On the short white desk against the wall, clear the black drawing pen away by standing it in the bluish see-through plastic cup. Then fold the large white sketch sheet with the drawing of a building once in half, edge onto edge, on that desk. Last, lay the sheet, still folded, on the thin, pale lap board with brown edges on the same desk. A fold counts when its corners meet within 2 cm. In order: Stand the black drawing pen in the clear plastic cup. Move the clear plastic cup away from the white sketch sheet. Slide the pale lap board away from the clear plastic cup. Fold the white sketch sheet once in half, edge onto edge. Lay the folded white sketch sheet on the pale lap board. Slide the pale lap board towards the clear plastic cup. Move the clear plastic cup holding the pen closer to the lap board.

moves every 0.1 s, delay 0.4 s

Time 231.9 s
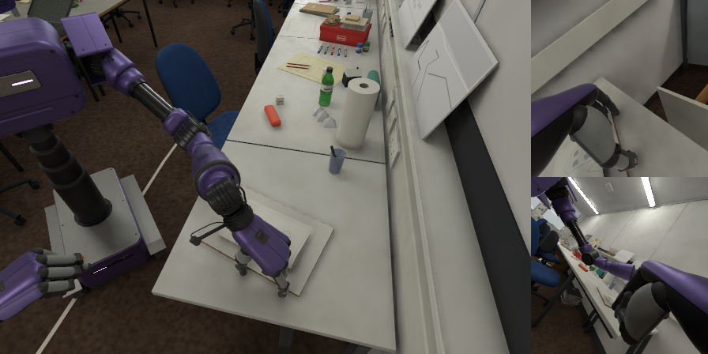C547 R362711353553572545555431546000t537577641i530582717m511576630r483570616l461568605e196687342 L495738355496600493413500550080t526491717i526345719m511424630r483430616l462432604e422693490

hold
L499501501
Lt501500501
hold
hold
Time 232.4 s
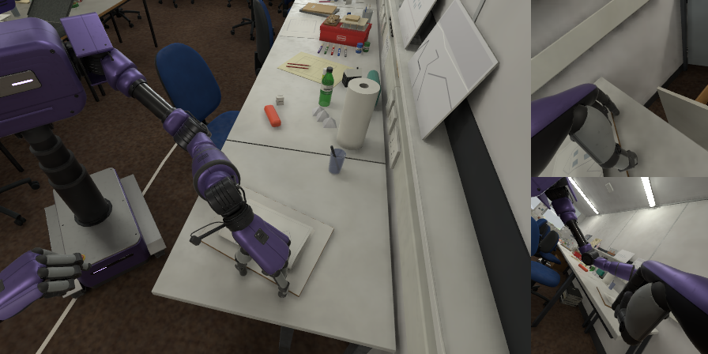C547 R362711353553572545555431546000t537577641i530582717m511576630r483570616l461568605e196687342 L495738355496600493413500550080t526491717i526345719m511424630r483430616l462432604e422693490

hold
Lt500503500
Lt500497500i500505500m500500498r500500498l501500499
L500501504500498500500t500492500i500510501m500501494r500500495l501499495
L502501508500496500500t501485500i501516501r500500495
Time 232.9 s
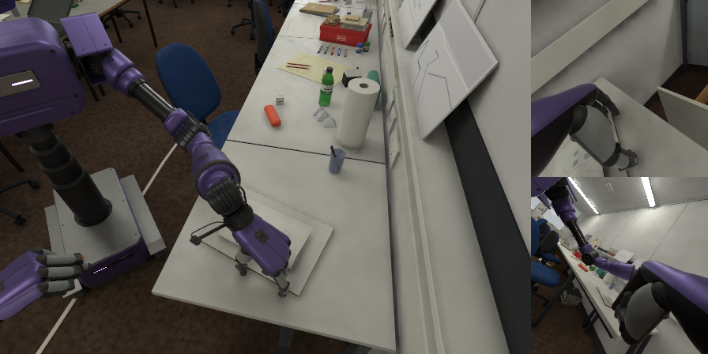C547 R362711353553572545555431546000t537577641i530582717m511576630r483570616l461568605e196687342 L495738355496600493413500550080t526491718i526345719m511424630r483430616l462432604e422693490

L504502511500495500500t500489500i501509500m500500494r500500495l501499496
L506502512500495501500t499497500i500500499m500500494r500499495l501499496
L506503512500495501500t498502499i499494499m500500504r500500504l500501504
L506503513500495500500t498513499i498485499m500499509r500502505l501503505
R499499502 L498499500500501500500t498514499i499485499r500500504l500502505
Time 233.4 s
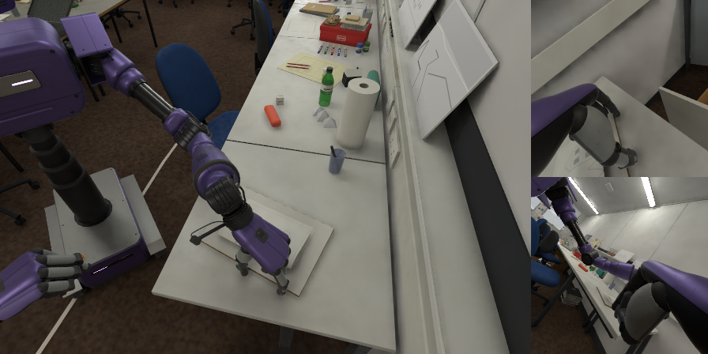C547 R362711353553572545555431546000t537577641i530582717m511576630r483570616l461568605e196687342 L496738357497600493411500546065t527482718i527358720m511425624r483430611l463431600e422694492

L496498496t499513500i500487500r500499503l500500502
Lt500505500i500498500m500500501
Lt500498500i500504500
Lt500496500i500505500
hold
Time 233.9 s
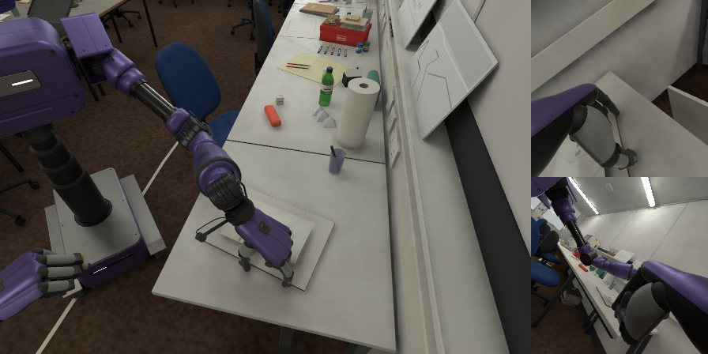C547 R362711354553572545555431546000t537577641i530582717m511576630r483570616l461568605e196687342 L497738360496600491410500543084t526493717i526342719m511424629r483430614l463433603e423695493

L500500501t500498500
L502501505500498500500
L505502509500496499500
L506502511500494499500
L506502512500494500500
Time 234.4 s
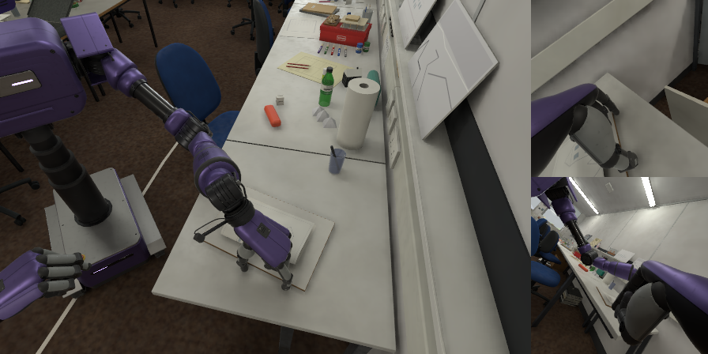C547 R362712353553572545555431546000t537577641i530582717m511576630r483570616l461568605e196687342 L497738360496600492410500543082t526493717i526345719m511424630r483429616l463432604e423695493

L506503513500495500500
L506502513500495499500i500501501
L506502513501495499500t499498501
L504503511501496500500
L502503508t498498501i499501500
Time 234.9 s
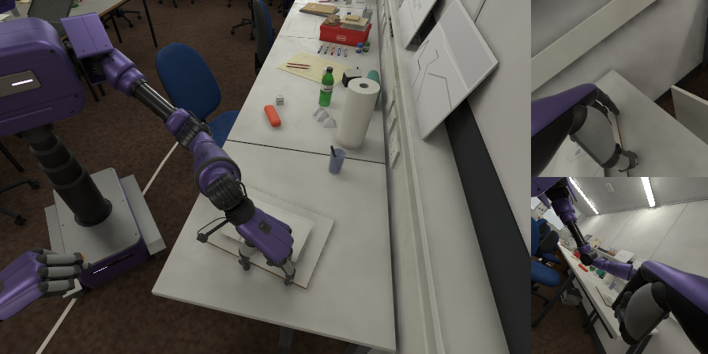C547 R361712353553572545555431546000t537577641i530582717m511576630r483570616l461568605e196687342 L499738363497600491407500536082t527492717i527344719m511424630r483429616l463432604e423696494

L500503504501499499500
hold
L499503502t497499499
L500503502500500499500
L499498501500500500500i499501499
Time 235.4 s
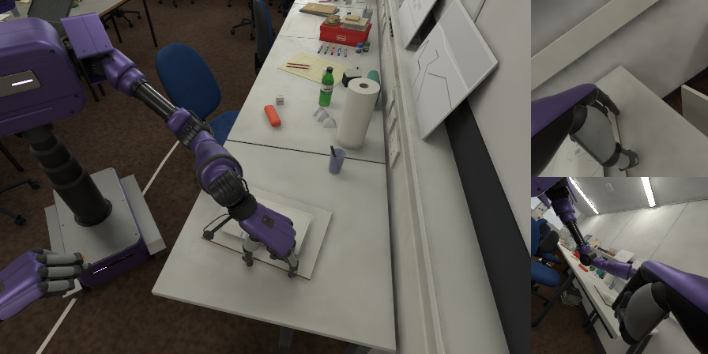C547 R361711353553572545555431546000t537577641i530582717m511576630r483570616l461568605e196687342 L502738368497600491404500529081t528492718i527345720m511424630r483429616l463432604e424697496

L498492500500500499500
L498485498t501500500
R499498501 L498473496i500499500
L499462496
L499454497
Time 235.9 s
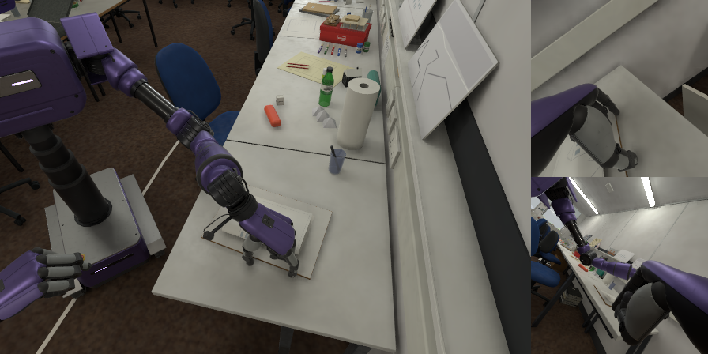C547 R362712353553572545555431546000t537577641i530582717m511576630r483570616l461568605e196687342 L502738368497600491404500528080t525491717i526346719m511424630r483429616l463432604e424696496

L499450500
L501449503
L504452507500501500500e505472487
L510460519500502499500e509480500
L516468533500502499500e512488512
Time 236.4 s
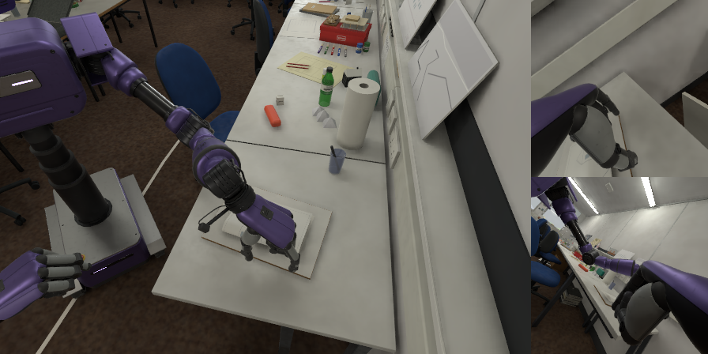C547 R362711353553572545555431546000t537577641i530582717m511576630r483570616l461568605e196687342 L501721366499600491404501528080t526491717i526345719m511424630r483429616l463432604e425688491

L521480543500502499500e514497523
L525489548500503499500
L525497549500504499500
L526499548500503499500
L524499549500503499500
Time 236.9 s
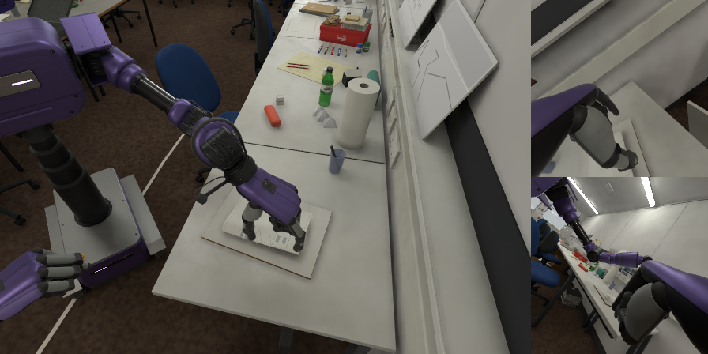C547 R361712353553572545555431546000t537577641i530582717m511576630r483570616l461568605e196687342 L505701374501600491405504530080t526491717i526345719m511424630r483429616l463432604e430682495

L524498550500503499500
L525498550500502499500
L526497549501502499500
L525497549501502499500e507495531
L524497549500502498500
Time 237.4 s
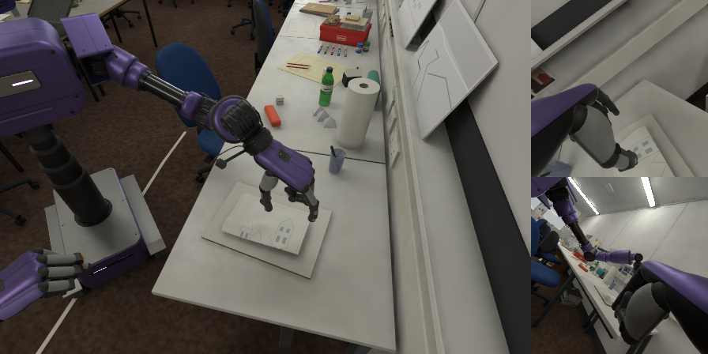C547 R362712353553572545555431546000t537577641i530582717m511576630r483570616l461568605e196687342 L520697401507599490407510536080t526491717i526345719m511424630r483429616l463432604e439687523

L524496550500502498500
L525496550500503498500
L526498550500502498500
L525502551500502498500
L524502549500502498500
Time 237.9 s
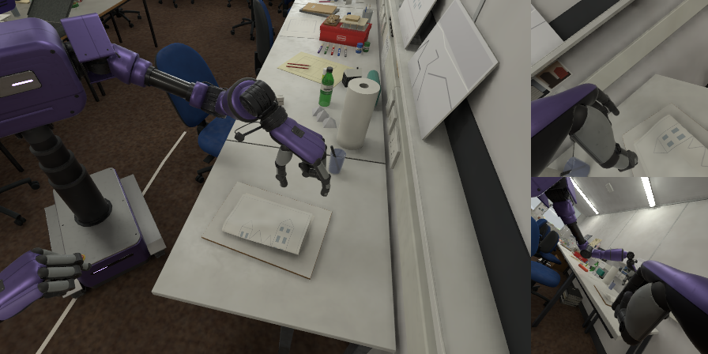C547 R362711353553572545555431546000t537577641i530582717m511576630r483570616l461568605e196687342 L533696427511599489410515541080t526491717i526345719m511424630r483429616l463432604e442687547

L523501548500502498500
L524499548500502498500
L525498550501502497500
L526498550501501497500
L526498549500501498500
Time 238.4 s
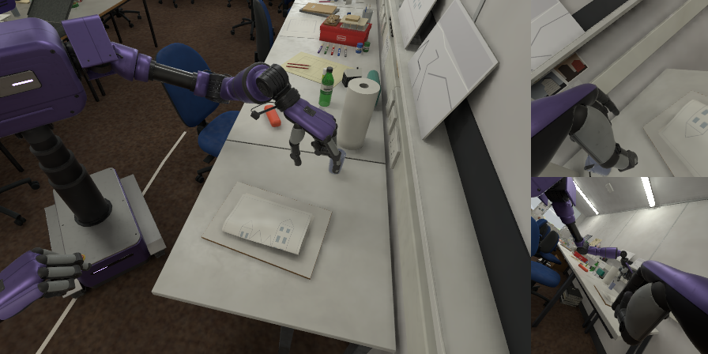C547 R362711353553572545555431546000t537577641i530582717m511576630r483570616l461568605e196687342 L547696452515598487414520546080t526491717i526345719m511424630r483429616l463432604e442684571

L525498547500501498500
L523497545500501498500
L517498538501501498500
L511499528
L505501516
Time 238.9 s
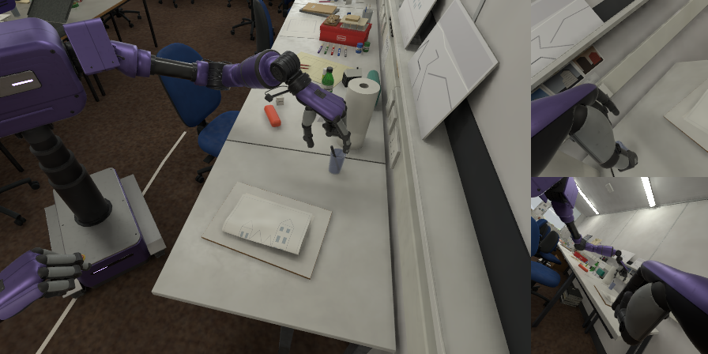C547 R362712353553572545555431546000t537577641i530582717m511576630r483570616l461568605e196687342 L561694477520597486418525551080t526491717i526345719m511424630r483429616l463432604e439679588

L500500506501499500500
L498500501
hold
hold
hold
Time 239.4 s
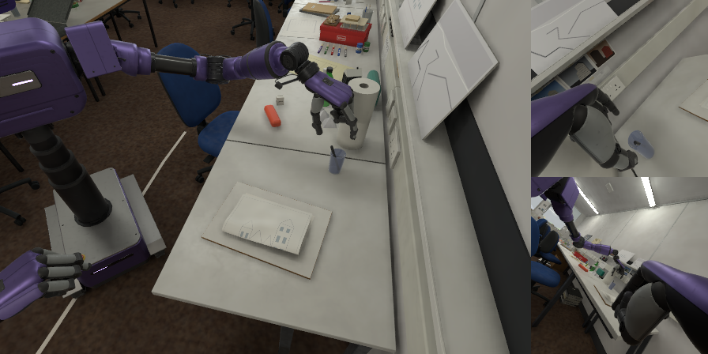C547 R362712353553572545555431546000t537577641i530582717m511576630r483570616l461568605e196687342 L569694492522596485419527553080t526491717i526345719m511424630r483429616l463432604e437678593

hold
L498500502
hold
hold
L498500502
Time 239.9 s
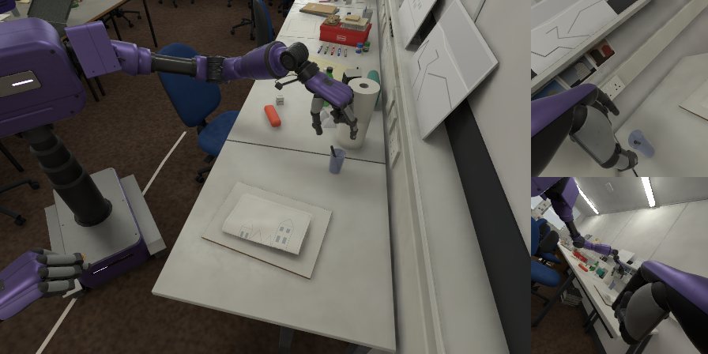C547 R362711353553572545555431546000t537577641i530582717m511576630r483570616l461568605e196687342 L568694492522596486419527553080t526491717i526345719m511424630r483429616l463432604e438678593

hold
Lt500501501i501499501m500500501
Lt500506501i503492501m499498513r499502506l501500501
Lt500515501i506489502m497484552r499499540l502505519
Lt501519499i508479499m496436580r495459583l499488563
Lt501519497i507487499m497411566r494409584l489434581
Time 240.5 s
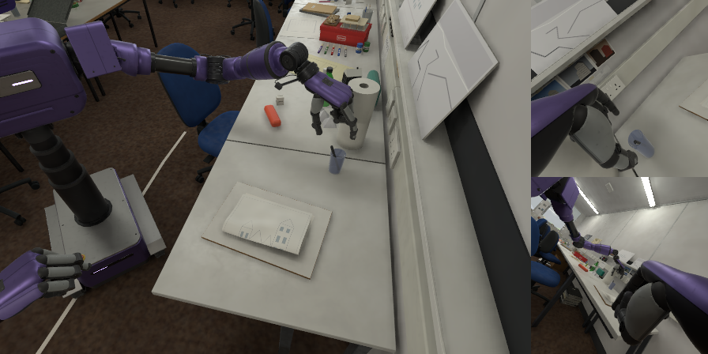C547 R362712353553572545555431546000t537577641i530582717m511576630r483570616l461568605e196687342 L568694492522596486419527553081t526491718i526345719m511424630r483429616l463432604e437678593

Lt500512498i504491499m500420528r496395545l485396551
Li502494499m501463505r501442509l490410506
Lm500483499r502476497l500463492
Lr501490498l501485493
Lr500492499l500493496
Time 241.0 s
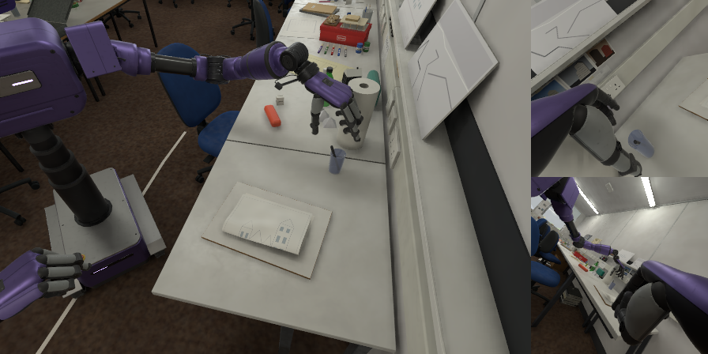C547 R362712353553572545555431546000t537577641i530582717m511576630r483570616l461568605e196687342 L568694492522596486419526553155t527515717i536323720m506345719r477362713l456389688e437678593

hold
Lm500499500
hold
hold
hold
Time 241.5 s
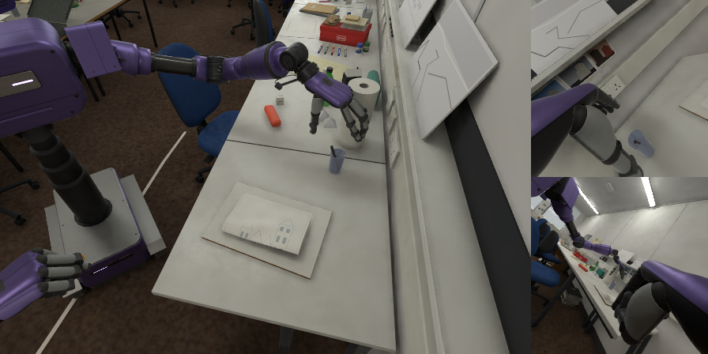C547 R362712353553572545555431546000t537577641i530582717m511576630r483570616l461568605e196687342 L568694492522596486419527553168t526519716i537320719m507318719r478316713l452323682e437678593

hold
hold
hold
hold
hold
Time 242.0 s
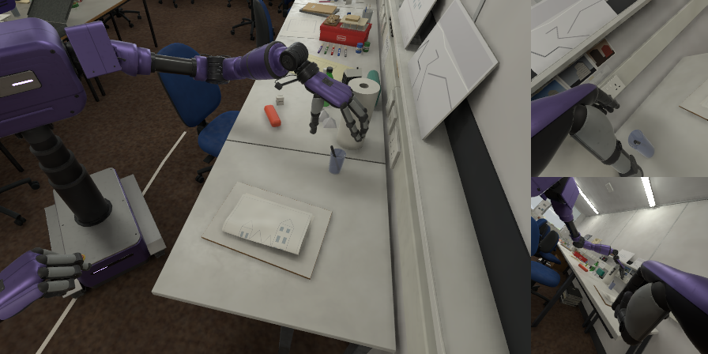C547 R362712353553572545555431546000t537577641i530582717m511576630r483570616l461568605e196687342 L568694492522596486419527553168t526519716i537320719m507317719r478316713l452323682e437678593

hold
hold
hold
hold
hold
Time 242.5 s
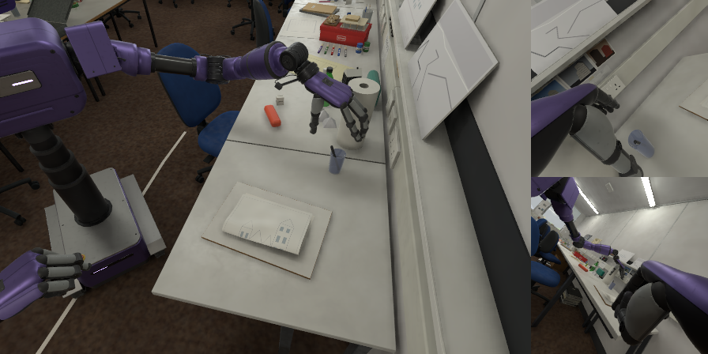C547 R362712353553572545555431546000t537577641i530582717m511576630r483570616l461568605e196687342 L568694492522596486419527553168t526519716i537320719m507317719r478316713l452323682e437678593

hold
hold
hold
hold
hold
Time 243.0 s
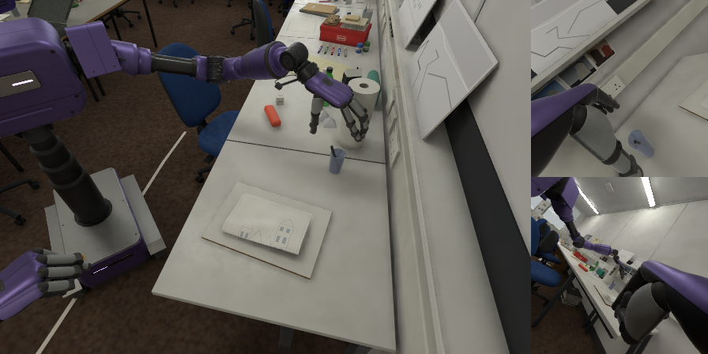C547 R362712353553572545555431546000t537577641i530582717m511576630r483570616l461568605e196687342 L568694492522596486419527553168t526519716i537320719m507317719r478316713l452323682e437678593

hold
hold
hold
hold
hold
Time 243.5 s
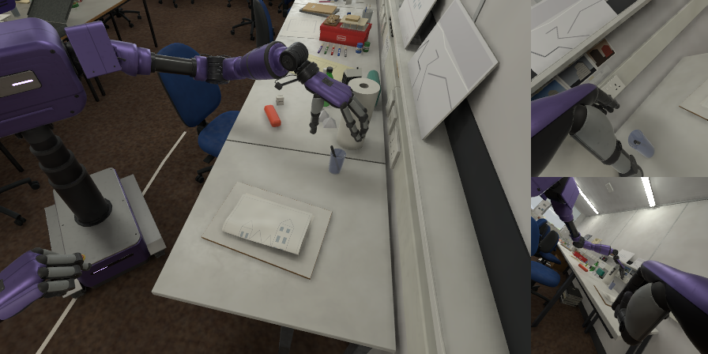C547 R362712353553572545555431546000t537577641i530582717m511576630r483570616l461568605e196687342 L568694492522596486419527553168t526519716i537320719m507317719r478316713l452323682e437678593

hold
hold
hold
hold
hold
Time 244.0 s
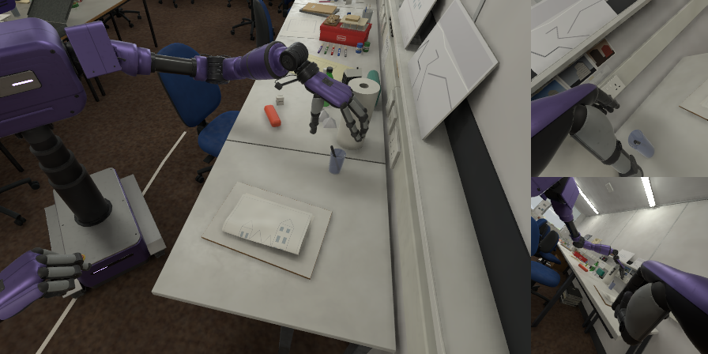C547 R362712353553572545555431546000t537577641i530582717m511576630r483570616l461568605e196687342 L568694492522596486419527553168t526519716i537320719m507317719r478316713l452323682e437678593

L501509502t500486502i500508501m500508500r500509500l500508504
L503518500t500483501i500511500m500512500r500512500l500511505
L505528499t500486500i500507499m500512500r500512500l500511505
L506530498500499500500t500489500i500503498m500512500r500512500l499505502
L505531497i500508499m500512500r500513500
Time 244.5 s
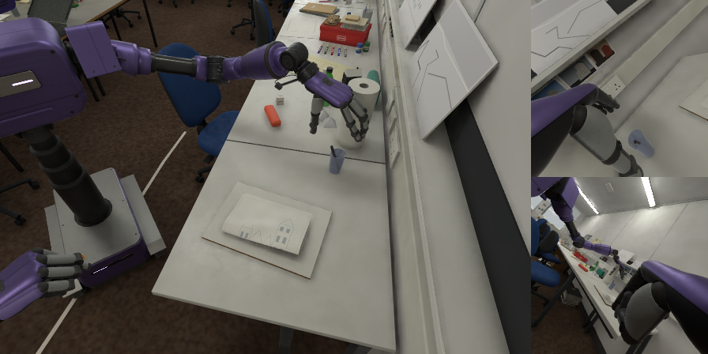C547 R362711353553572545555431546000t537577641i530582717m511576630r483570616l461568605e196687342 L568694492522596486419527553168t526518716i537321719m507317719r478317713l452324682e437678593

L505530497t500495500i500501500m500501500r500504500l499495498
L504530498500500499500t500485500i500505500m500501500r500501500l500495498
L502528499t500499500i500504500m500505500r500503500l500498499
L502526499i500504500m500505500
L503524500t500504500m500501500
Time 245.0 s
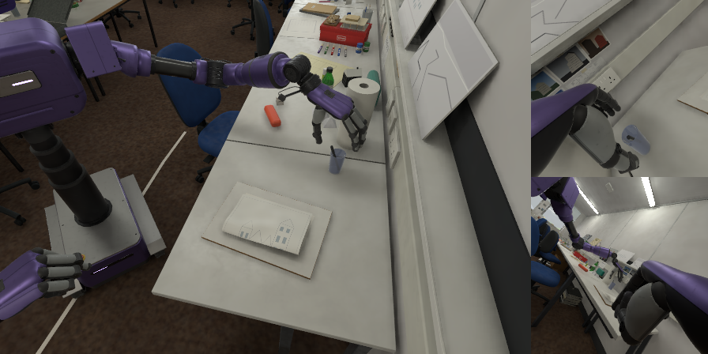C547 R362711353553572545555431546000t537577641i530582717m511576630r483570616l461568605e196687342 L572707490521597486419525552134t526496718i536335720m507337719r478337713l452341690e437683590

L503522500t500502500i500502500m500501500
L501517499
L499509499
hold
L499499502
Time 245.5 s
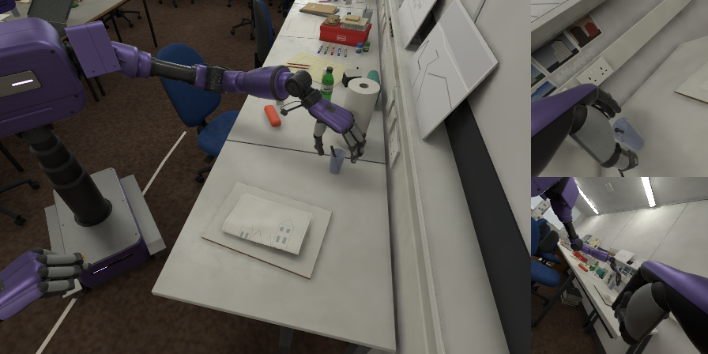C547 R362711353553572545555431546000t537577641i530582717m511576630r483570616l461568605e196687342 L574723489521597486419525553126t526492718i536340720m507341719r479342713l453344691e435689587

hold
hold
hold
Lt500496500i500504500m500505500r500505500l499504500
Ll499504500
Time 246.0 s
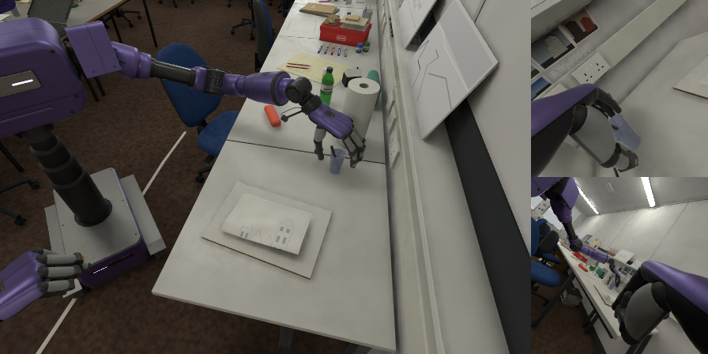C547 R362711353553572545555431546000t537577641i530582717m511576630r483570616l461568605e196687342 L575727488522597486419526552125t526493718i536342720m507342719r479342713l453344691e435690587

Lt500496500i500504500m500505500r500505500l499501499
Lt500496500i500504500m500505500r500505500l498495498
Lt500496500i501504500m500505500r500505500
Lt500496500i501504500m500505500r500505500l498491498
Lt500496500i500505500m500505500r499505500l498489497
